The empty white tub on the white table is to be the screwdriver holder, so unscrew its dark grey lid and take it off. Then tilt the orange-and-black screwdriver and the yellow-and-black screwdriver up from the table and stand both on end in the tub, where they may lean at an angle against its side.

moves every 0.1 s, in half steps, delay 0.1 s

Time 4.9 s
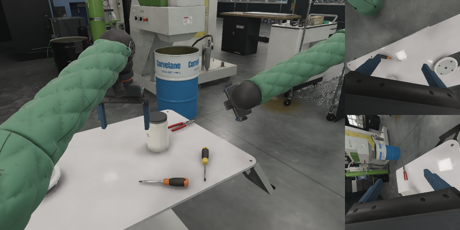C526 R556596469501550587540579454110e673524444 L468582400500600499400500507110e453556278

R471528521517474484500 L502510526500514500500
R469526520516474486500 L502506526502514501500
R468524522518472487500e479536518 L502506526502514501500
R468524522519472485500e483552527 L501508523500512500500
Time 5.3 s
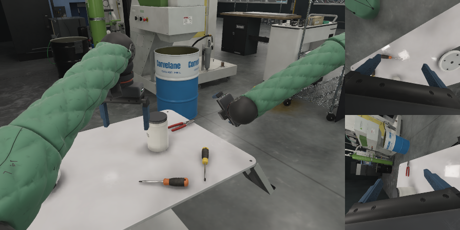C526 R549603474489539592557578474110e668525444 L467585406500600500402500518110e454557283

R466528523519472485500e478552525 L501508525500514500500
R464530522517474484500e479552523 L501508525500514500500
R463528519517474484500e485562528 L500508522500514500500
R463528519519472485500e492570532 L498508521501514503500
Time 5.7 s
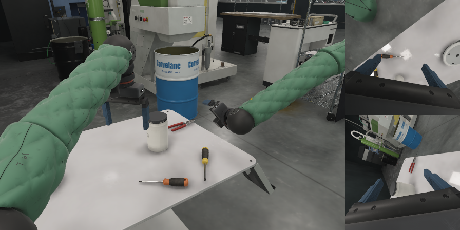C526 R540610479473528592569572499110e666536450 L466588412501600499404501528110e455558289

R466530518519472485500e495574531 L500506522501514503500
R466532518519472485500e497572528 L501506523500514500500
R464530522519472485500e496570525 L501506525500514500500
R464528522518472487500e491554518 L498508526500514500500
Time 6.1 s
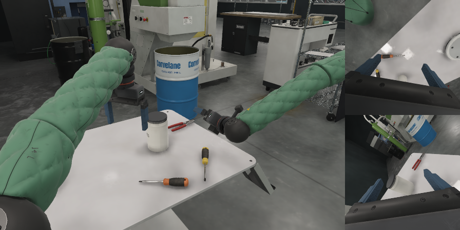C526 R533616483459520589575563520110e666546454 L466589416500600499407500537110e455558293

R466528518518472487500e492552516 L498508526500514500500
R465528516519472485500e493560517 L499506524502514501500
R468530515517474484500e500564518 L501506523502514501500
R468528515516474486500e494550512 L501506523500514500500
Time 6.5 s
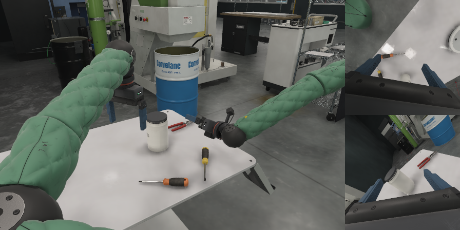C526 R525623487444514582575551543110e667556457 L464592422500600499412500547110e456559298

R467530517519472485500e485538508 L501506525500514500500
R466530518519472485500e486544509 L499508524500514500500
R464534517519472485500e492558512 L499508524500512500500
R466536518517472484500e488554510 L501508523501514503500
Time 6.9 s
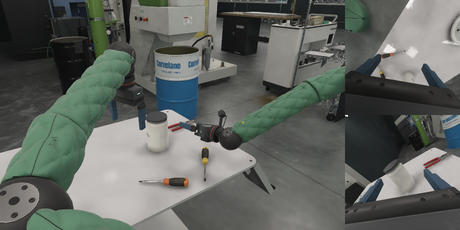C526 R517630491431511571570536562110e667563459 L464594427500600499417501555110e458560302

R466536518516472486500e479540505 L503506524501514503500
R466534518518472487500 L502506522500514500500
R465534516519474485500 L502508522500514500500
R465532516517474484500 L501510525500514500500
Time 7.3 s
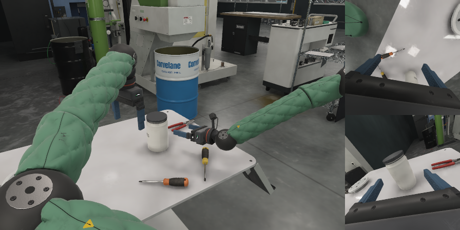C526 R508639496418510556557517581110e664571460 L463597433500600499424501565110e459562308

R468532515517474484500 L501510525502514501500e515508544
R478526511513478489500 L502506519502510501500
R486516506509484491500 L504500513500508500500
R495506502505492496500 L504498505500504500500
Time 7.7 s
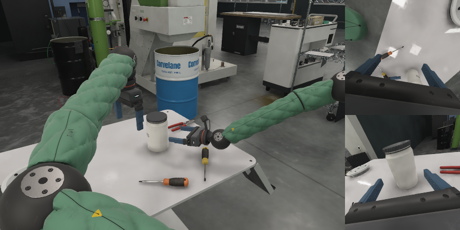C526 R502646498411513543544503590110e661575461 L462599438500600500429500571110e461562311

hold
hold
hold
hold
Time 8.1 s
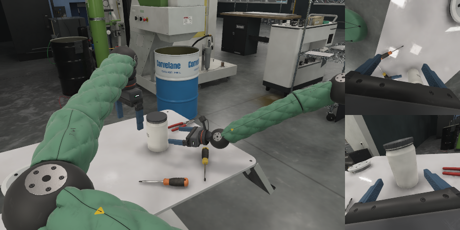C526 R501647498410514540541500591110e661577461 L463599439500600500430500572110e461562312

hold
R503494499 L504496500
L505494498
L505494498
R504494497
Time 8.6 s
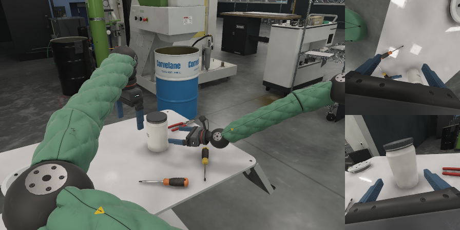C526 R501647499410514540541501591110e661576461 L463599439500600500430500572110e461562312

hold
hold
R494502503
R486506509
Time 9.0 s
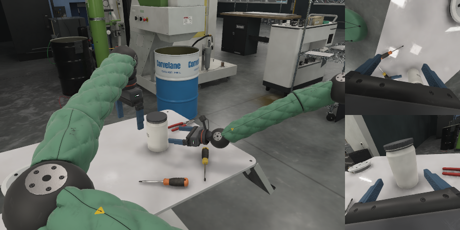C526 R501646499410514540541501591110e661576461 L463599439500600500430500572110e461562312

R477508515
R468508517
R463508519e443538493
R465506520e446540492
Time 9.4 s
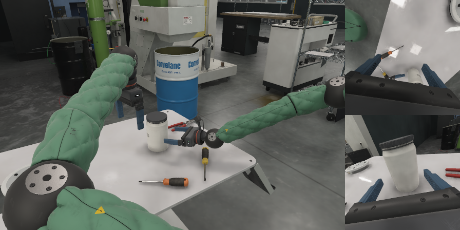C526 R495649502410514540541501591110e656580460 L463599439500600500430500572110e461562313

R464502517
R468502517
R465498516
R465500516
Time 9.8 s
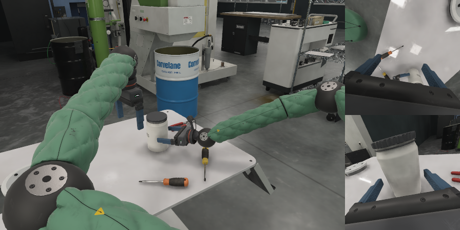C526 R487650506410514540541501591110e649584459 L463599439500600500430500572110e461562312

R463500515
R466500514
R472498510
R480496508
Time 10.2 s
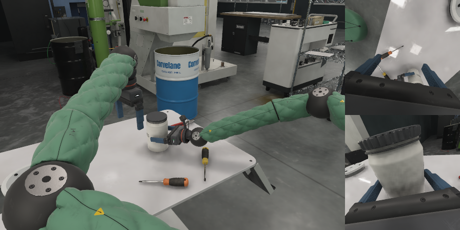C526 R479652510410514540541501591110e641589457 L463599439500600500430500572110e461562312

R492496503
hold
hold
hold
hold
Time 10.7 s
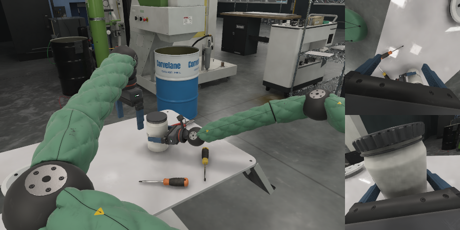C526 R477652511410514540541501591110e638590456 L463599439500600500430500572110e461562312

hold
R502494496
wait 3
R501494498502500501460
R501494498502500501460
R504494497500500500460
R504494497
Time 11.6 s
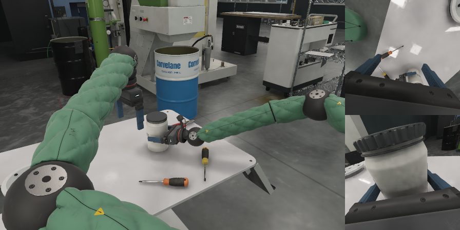C526 R476651511410514541541500591110e638590456 L463599439500600500430500572110e461562312

R504494497500500500490
R502494496500500500490
R502494496500500500490
hold
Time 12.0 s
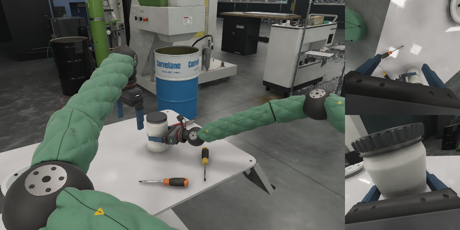C526 R477651510410514541541500591100e638590456 L463599439500600500430500572110e461562312

hold
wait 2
R505488496 L508500506500508500500
R506482492 L513504514500518500500
R509480487 L519508524500528500500
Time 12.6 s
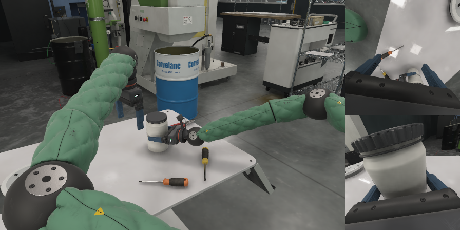C526 R477651510410515541541500591100e638589456 L463599439500600500432500573110e461562313

R511484479e492500498 L522508527500536500500e520512549
R516486474e494500499 L525510533500540500500
R518488469e496500500 L525512533502540501500
R519492467 L524514533502540501500
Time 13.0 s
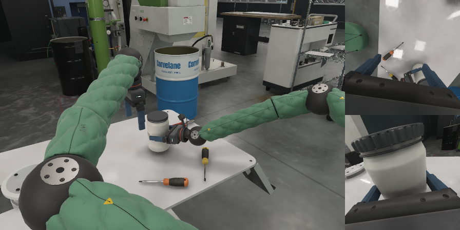C526 R479648506410514541541500591100e640584456 L467601445500600500452501588110e464563319

R517488466 L524510533499540502500
R518492464 L525512533499540502500
R518494464 L527512534500540500500
R518494464 L528514533500540500500e530516551
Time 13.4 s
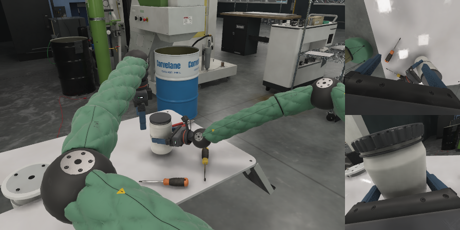C526 R482648500410514541541500591100e643579457 L471605453499600499479500598110e467565326

R519494463 L529514535502540501500
R518496464 L527514534502540501500
R517498466 L528516533500540500500
R517500471 L525514533500540500500
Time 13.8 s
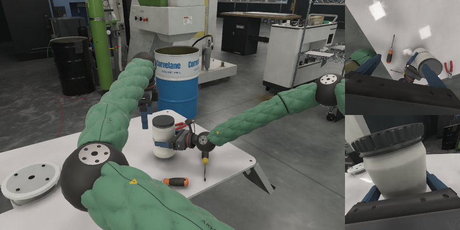C526 R486648493410514541541500591100e646576457 L476608460500600500509500600110e471567333

R517504475e497514501 L524510533500540500500
R512508481e491518500 L524510533500540500500
R507510490e487524500 L525510531502540501500
R503506495e487526500 L525512531502540501500
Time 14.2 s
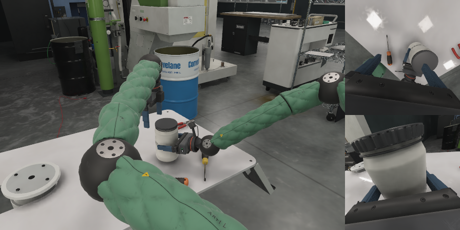C526 R489649488410514541541500591100e647575458 L481612468500600499538501593110e476570341

L523512530500538500500
L524512533500540500500e544518554
L525512533502540501500e544518554
L525514533502540501500e547518553
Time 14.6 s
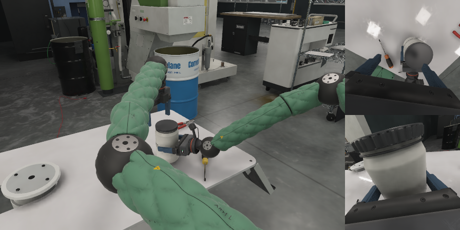C526 R489651487410514541541500591100e647575458 L485615475500600500563500578110e481571348

L526514532500540500500
L526512532500538500500
L527510530500538500500
L520506522502532501500
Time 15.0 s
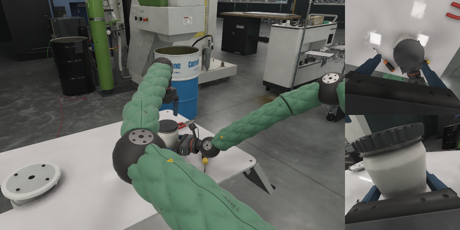C526 R489650487410514541541500591100e647575458 L491618483500600500583500556110e487573355

R502496496 L515502515502524501500
hold
L503496499500504500500
L499496497
